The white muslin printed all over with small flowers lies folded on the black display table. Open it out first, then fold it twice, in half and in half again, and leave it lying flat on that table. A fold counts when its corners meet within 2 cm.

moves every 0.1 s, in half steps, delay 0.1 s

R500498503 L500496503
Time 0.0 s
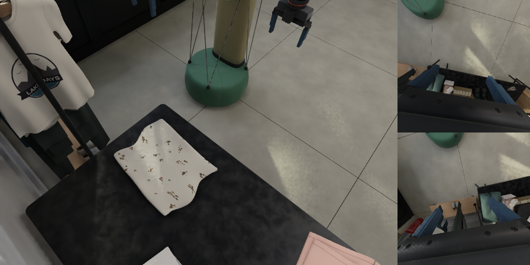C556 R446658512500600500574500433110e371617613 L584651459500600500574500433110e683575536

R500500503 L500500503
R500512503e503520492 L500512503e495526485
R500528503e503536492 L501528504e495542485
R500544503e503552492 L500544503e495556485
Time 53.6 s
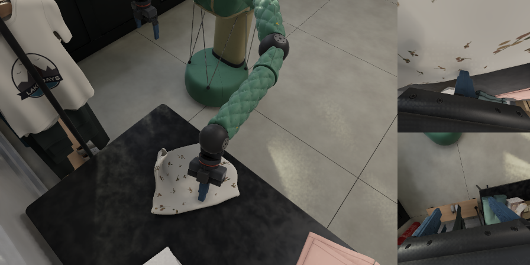C556 R446685512500600500574500433110e372644613 L513706323486582444592490463000e583665466

L565498496505482506500e492500499
L552498500504486505500e489498499
L531496502
hold
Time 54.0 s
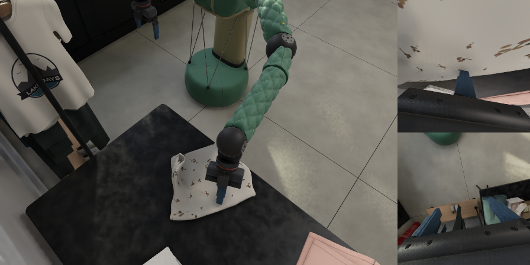C556 R446685512500600500574500433110e372644613 L525706322489583446596495473000e588664466

hold
hold
L500480506
L499462508501498502500
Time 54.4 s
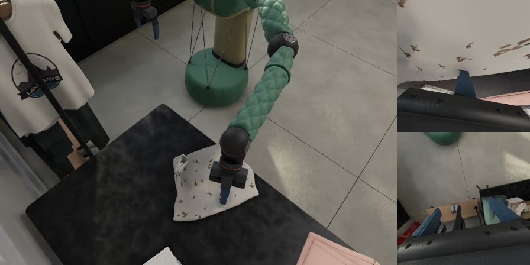C556 R446685512500600500574500433110e372644613 L526705322490584446596495474000e588663466

L500448516507496505500
L498442525512496511500
L499444538519492518500
L498450549522490523500
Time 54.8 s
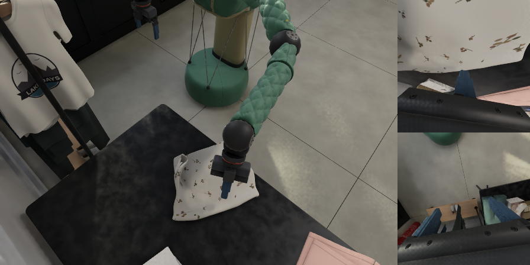C556 R446685512500600500574500433110e372644613 L526695326485587452597504477000e591660466

L494458558527488525500
L488464563527488525500
L480472562526488527500e507500502
L474482562524486527510e507508499
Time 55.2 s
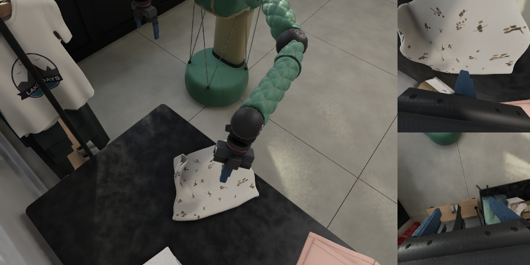C556 R446685512500600500574500433110e372644613 L523689337473590466596524488000e598659467

L458492565519482528507e517522504
L445500571515478529509
L444508567514476528500
L446516554512478526500
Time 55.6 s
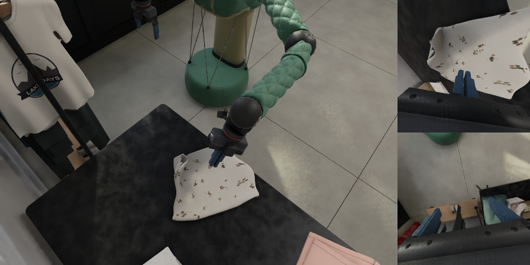C556 R446685512500600500574500433110e372644613 L514689350460587471590543506008e607664469

L450538528509486519500
L456558504504494510500
L461562489
L471550482
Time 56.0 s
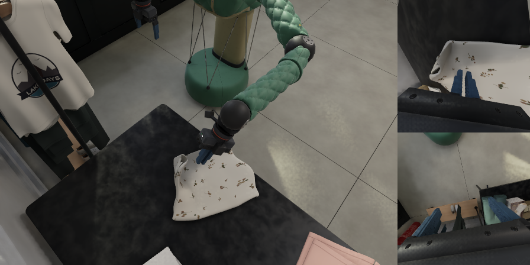C556 R446685512500600500574500433110e372644613 L505699352455585472585550513008e605670469

L480536486
L488520492
L493508498
Le472500495
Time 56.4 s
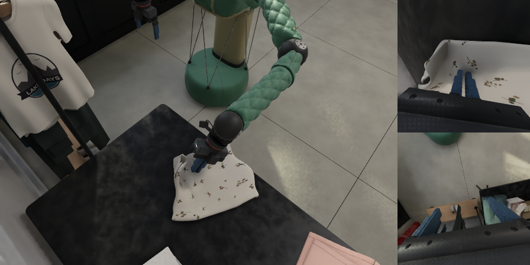C556 R446685512500600500574500433110e372644613 L502705349454584472585550513008e601672468

hold
hold
hold
hold
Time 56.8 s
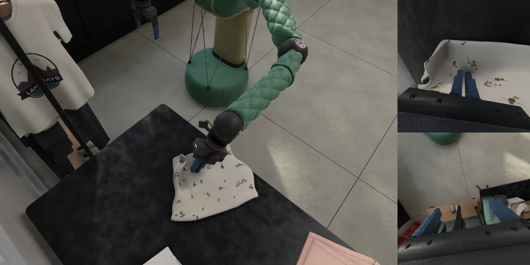C556 R446685512500600500574500433110e372645613 L502705349454584472585550513008e600671468

L493494501500498500518
L486490499500498500538
L480488499497498497500
L480488499498498494540
L479492500498498494521
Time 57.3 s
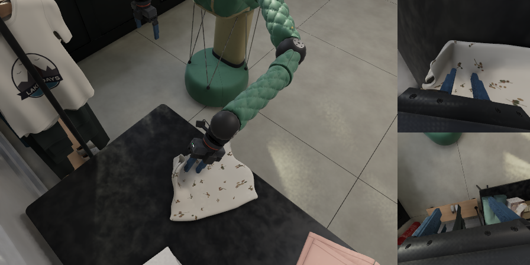C556 R446685512500600500574500433110e372644613 L498703349455585471586550513055e597669467

L479496500498498494521
L479496500496498493500
L480500499496498490516
L476498500494496487500
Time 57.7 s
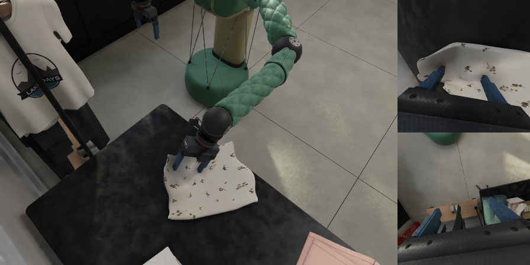C556 R447685512500600500574500433110e372645613 L495701348460586469588545514094e591667467

L480504499494496481508
L480506501493496477500
L483510502495496473500
L489512502495496470500
